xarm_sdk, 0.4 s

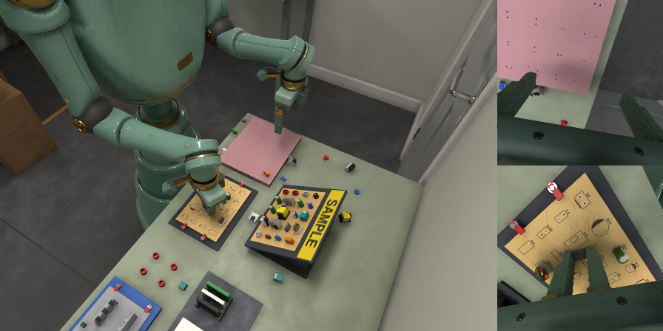R 337 -209 826, 0 -1 -100, -91 42 0, 17. L 389 135 897, 0 0 -100, 0 100 0, 110. Base. Camera 650 -555 1585, -30 54 -79, 86 51 1
right.set_servo_cartesian([336.6, -208.6, 826.0, -179.9, -0.5, -115.1])
right.set_gripper_position(134)
left.set_servo_cartesian([389.1, 134.5, 896.9, 180.0, -0.1, -180.0])
left.set_gripper_position(850)
base.move(0.0, 0.0, 0.0)

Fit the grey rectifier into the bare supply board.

right.set_servo_cartesian([336.2, -208.7, 825.4, -180.0, -0.6, -115.1])
right.set_gripper_position(250)
left.set_servo_cartesian([389.1, 134.6, 897.2, 180.0, 0.0, -180.0])
